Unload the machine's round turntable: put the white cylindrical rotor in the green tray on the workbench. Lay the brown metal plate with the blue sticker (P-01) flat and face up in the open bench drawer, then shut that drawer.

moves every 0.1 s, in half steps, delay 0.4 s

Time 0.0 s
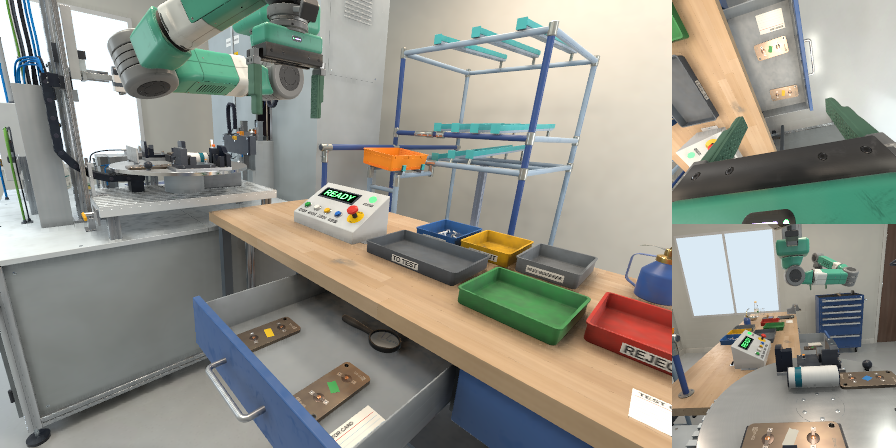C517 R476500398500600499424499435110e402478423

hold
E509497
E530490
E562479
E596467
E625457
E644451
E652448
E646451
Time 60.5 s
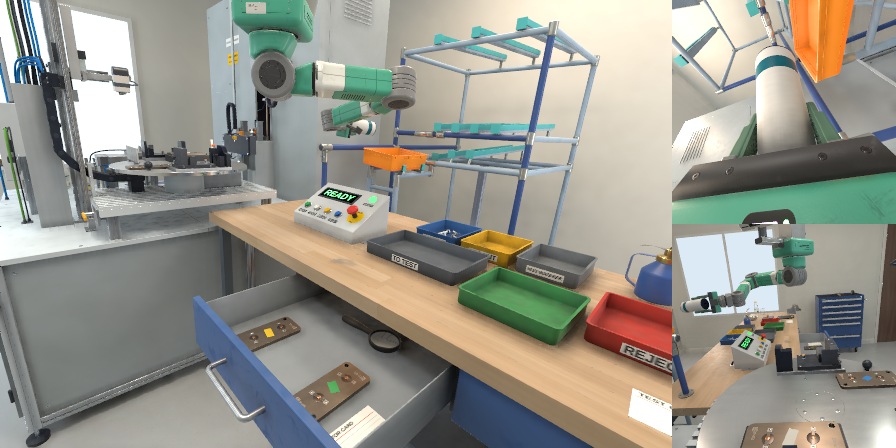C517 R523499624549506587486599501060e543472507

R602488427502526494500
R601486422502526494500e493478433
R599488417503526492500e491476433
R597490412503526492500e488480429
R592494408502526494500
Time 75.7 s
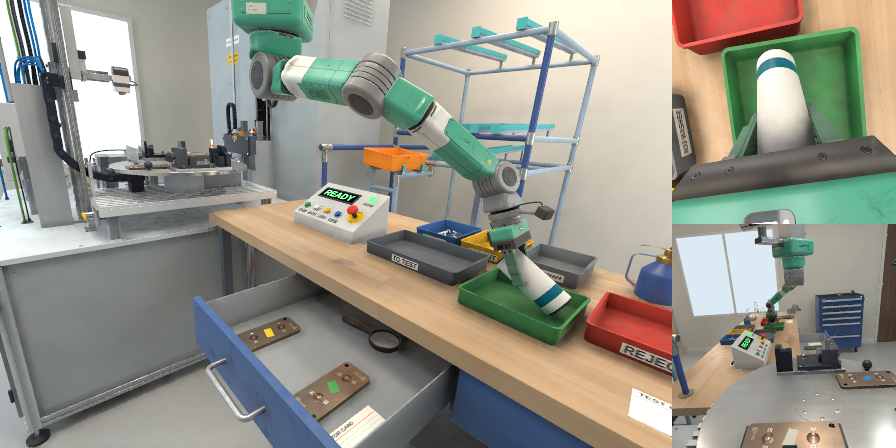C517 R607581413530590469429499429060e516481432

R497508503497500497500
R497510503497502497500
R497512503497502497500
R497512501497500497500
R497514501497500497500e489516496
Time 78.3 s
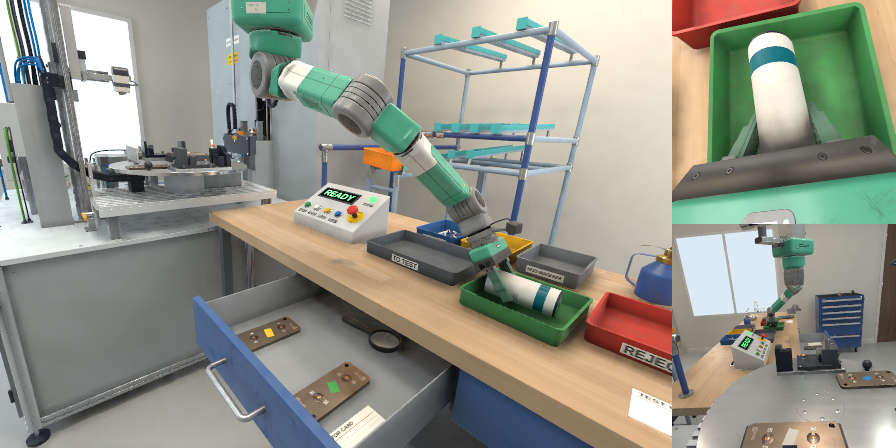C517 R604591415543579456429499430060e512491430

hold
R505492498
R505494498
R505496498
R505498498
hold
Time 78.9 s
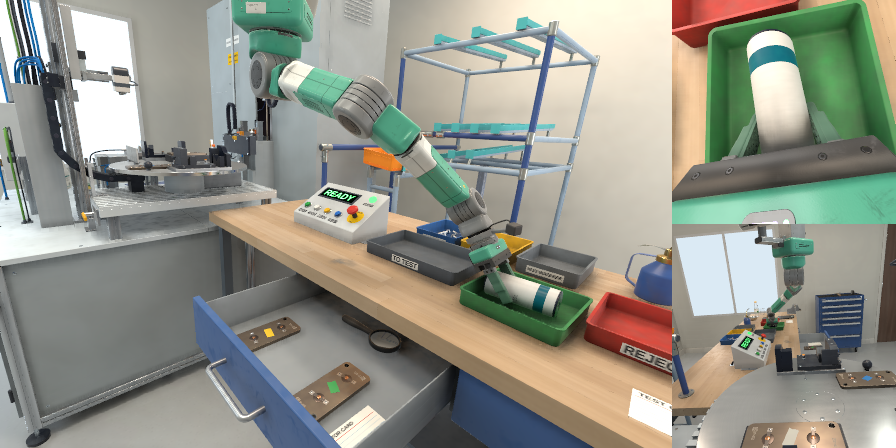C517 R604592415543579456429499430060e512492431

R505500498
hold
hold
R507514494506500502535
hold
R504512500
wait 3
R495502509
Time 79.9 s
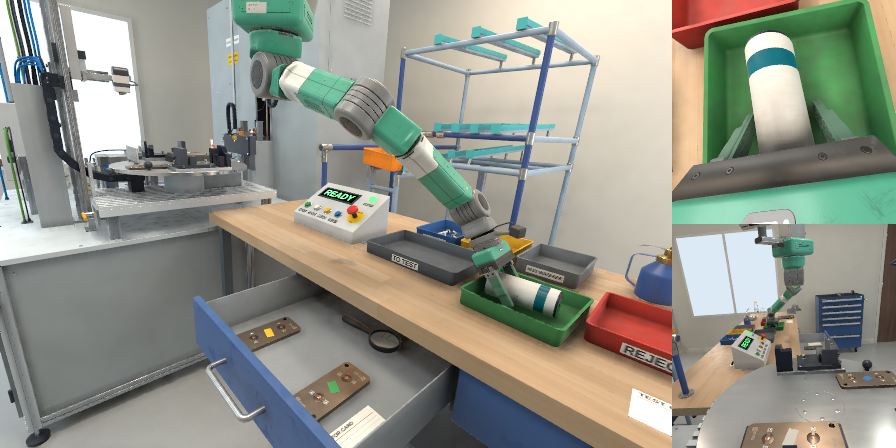C517 R606593414542580457429500430089e512493432

R492492510503500503500
R489478513506500507500
R488462510508500507500
R486448514510500508500
R480442518511500510500
R480434520510500512500
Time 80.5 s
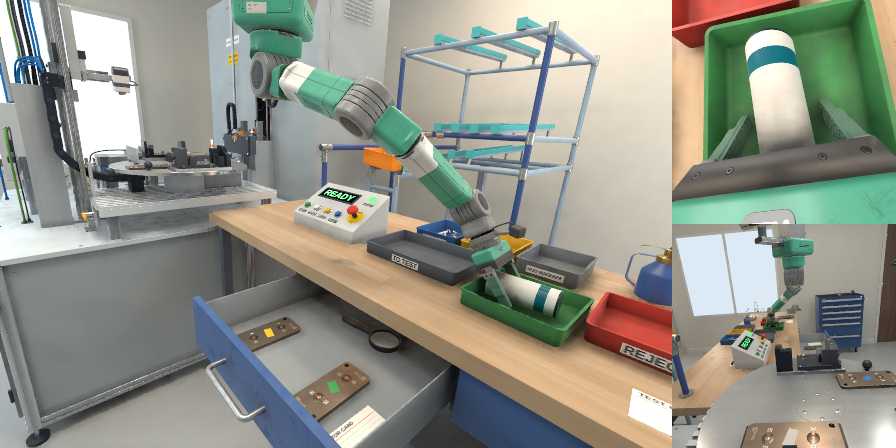C517 R605593415542580458429500430095e512492431

R479432518510500512500
R480432518512500513500
R480432520512500513500
R482436521513500511500
R482446519511500510500
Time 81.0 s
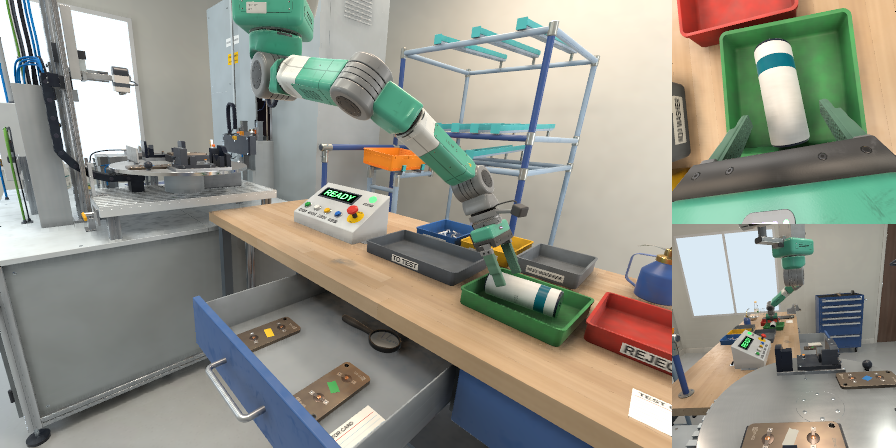C517 R601578419535587464429500430095e508478425

R486458514507500509500e494464498
R490466511506500507500
R493478506
R495488502
hold
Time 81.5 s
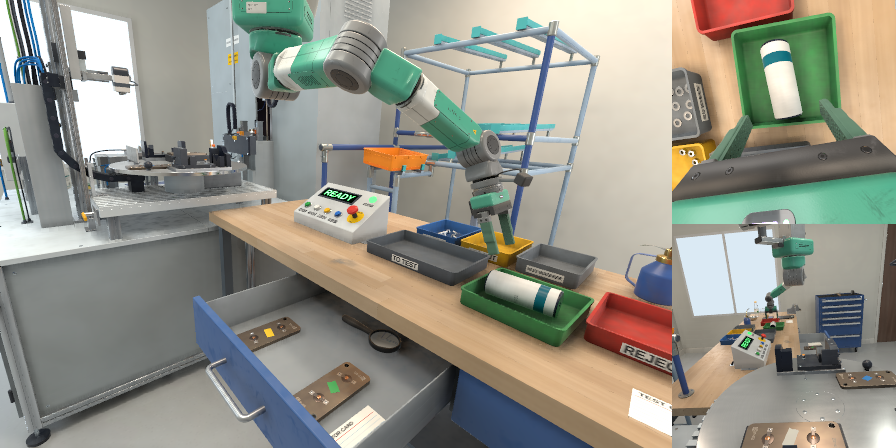C517 R596564423527592472429500430095e505469422

hold
hold
hold
hold
R501504496
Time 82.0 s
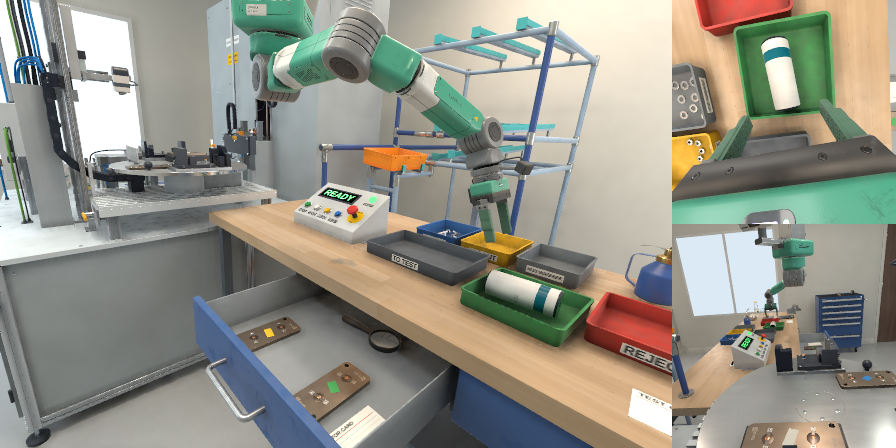C517 R595559425525594475429500430095e504465422

hold
R501504496
hold
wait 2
R497490508501502503500
R496478518503506503500
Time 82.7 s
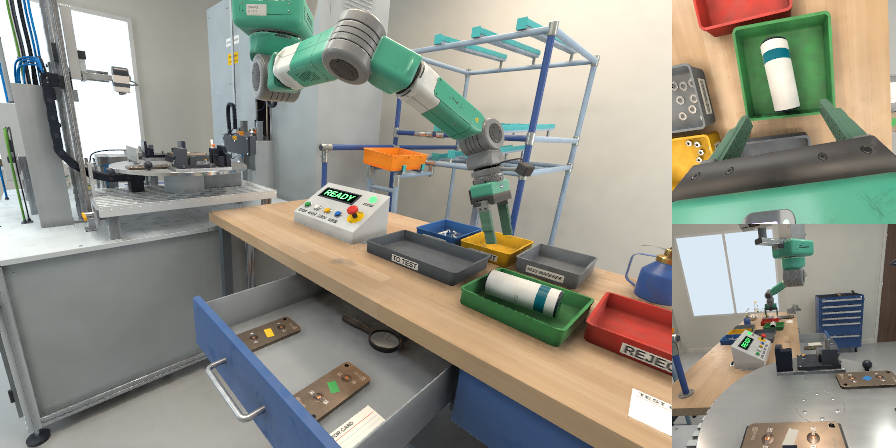C517 R595560424525594475429500430095e505466422

R495464532503508503500
R490456545505508504500
R487442559504510506500
R483434568506512507500
R481430574506514507500e507450515
R480434576508514507500e506450517
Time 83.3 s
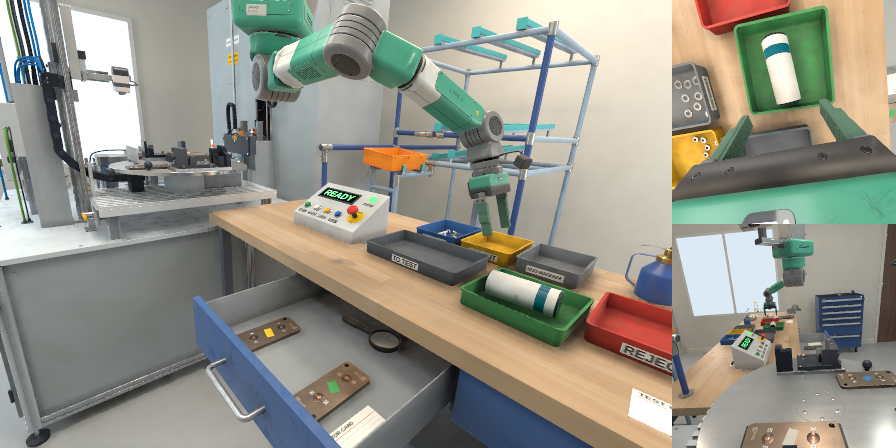C517 R594555428522594475426499432095e505463422

R482438579508514507500e512460519
R485440582508512507500e514468520
R486444584509514505500e517468523
R486450589509514505500e520470527
R484452590509514505500e519470528
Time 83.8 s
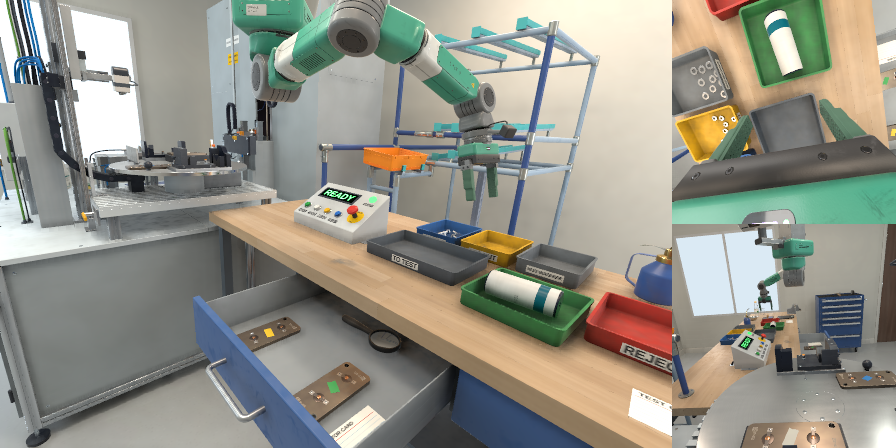C517 R589538448514597479419499442095e506451426

R481454591509514505500e520480527
R479456590509514505500e523504519
R481460593509512505500
R479464592509512505500
R475466591509512505500
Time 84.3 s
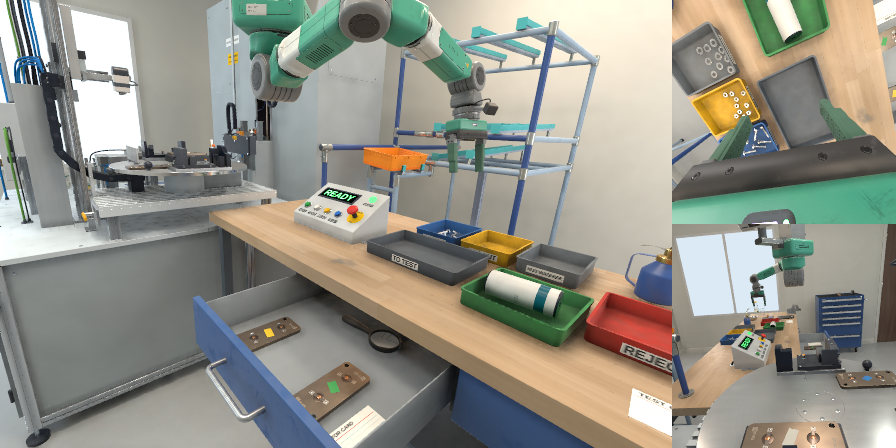C517 R585526467509598483413500450095e509444431

R475472585509512505500e525512520
R479478573508510503500e525520518
R483486558506508502500
R487490542
R492496521
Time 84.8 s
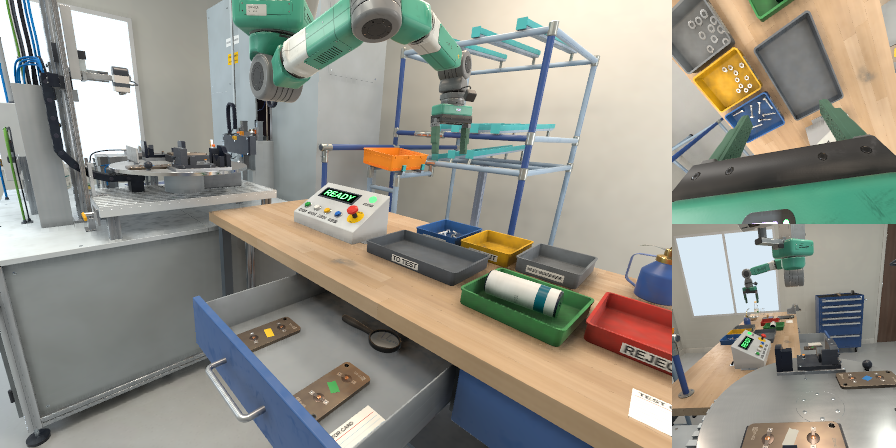C517 R579516490504599489408499460095e515443436

hold
R499500502502500501500
R500500500
hold
B500500501
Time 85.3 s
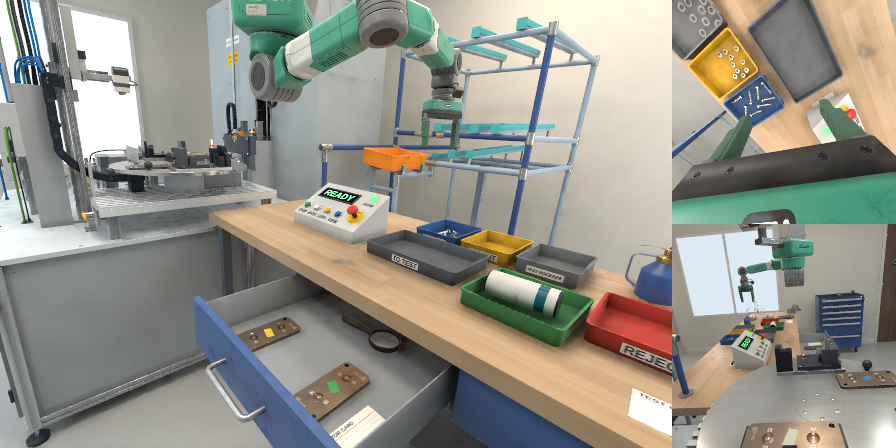C517 R576514500502600492406499465095e519445440

B500500505
B500500511
B500500517
B500500523
B500500529
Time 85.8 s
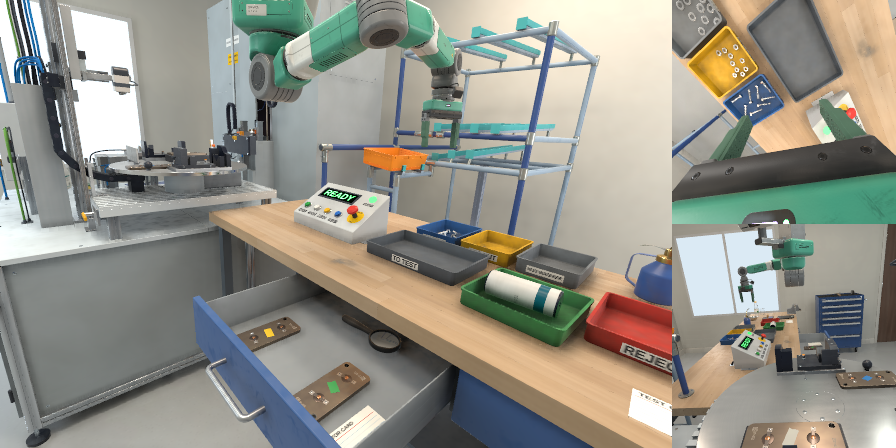C517 R576514501502600493407499464095e519445440

B500500535
B500500540
B500500544
B500500550
B500500554
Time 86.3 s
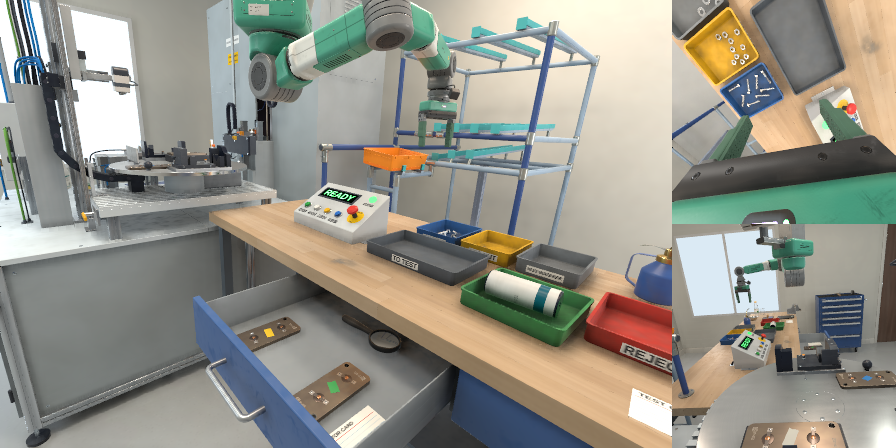C517 R575514511502600493410499457095e522445444

B500500559
B500500563
B500500568
B500500571
B500500575
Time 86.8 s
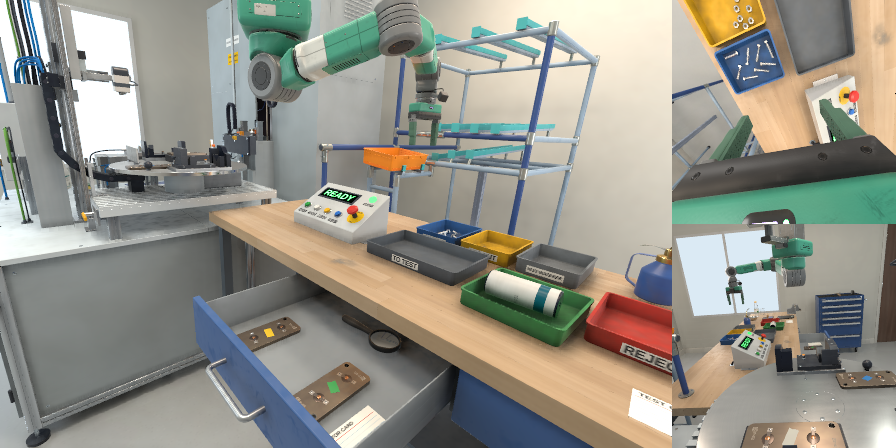C517 R570514534504600494420499440095e532445460

B500500578
B500500581
B500500584
B500500585
B500500586
